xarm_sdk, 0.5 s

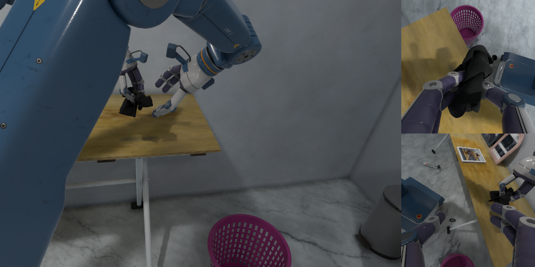R 558 -83 1039, -12 70 -70, 82 47 33, 75, tips 0 -47 146, 12 45 147, -12 45 147. L 671 107 942, 8 -32 -94, -97 -26 0, 4, tips 0 16 144, 12 -5 147, -12 -5 143. Camera 89 -451 1316, 75 40 -53, 52 -85 10
right.set_servo_cartesian([557.5, -83.1, 1039.2, 155.1, -39.3, 136.4])
right.set_gripper_position(503)
right.move_thumb(0.0, -46.5, 145.6)
right.move_index(11.5, 45.2, 146.6)
right.move_middle(-11.5, 45.2, 146.6)
left.set_servo_cartesian([671.5, 107.3, 942.4, 179.9, -19.3, -75.1])
left.set_gripper_position(25)
left.move_thumb(0.0, 15.9, 144.1)
left.move_index(11.5, -5.4, 146.6)
left.move_middle(-11.5, -4.5, 143.4)

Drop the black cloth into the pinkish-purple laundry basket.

right.set_servo_cartesian([576.5, -59.3, 1032.0, 153.6, -52.7, 122.9])
right.set_gripper_position(506)
right.move_thumb(0.0, -46.7, 145.9)
right.move_index(11.5, 45.1, 146.6)
right.move_middle(-11.5, 45.1, 146.6)
left.set_servo_cartesian([667.3, 101.6, 959.2, 179.7, -19.6, -86.9])
left.set_gripper_position(0)
left.move_thumb(0.0, 2.0, 138.2)
left.move_index(11.5, 10.0, 140.0)
left.move_middle(-11.5, -0.3, 141.5)
